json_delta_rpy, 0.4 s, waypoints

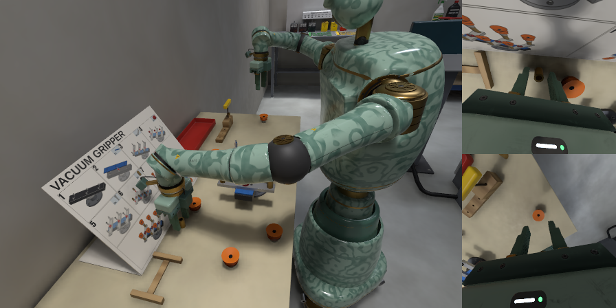R 361 -362 182, 0 0 -100, -59 -81 0, 38. L 625 316 26, 1 -1 -100, -34 -94 1, 38. Base. Camera 418 788 566, 8 -83 -55, -100 -5 -7

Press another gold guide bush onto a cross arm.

{"right": {"position": {"x": -0.2, "y": 0.1, "z": 0.0}}, "left": {"position": {"x": -0.5, "y": 0.2, "z": -5.3}, "rotation": {"roll": 0.0, "pitch": -0.1, "yaw": 0.0}, "grip": 0.00}}
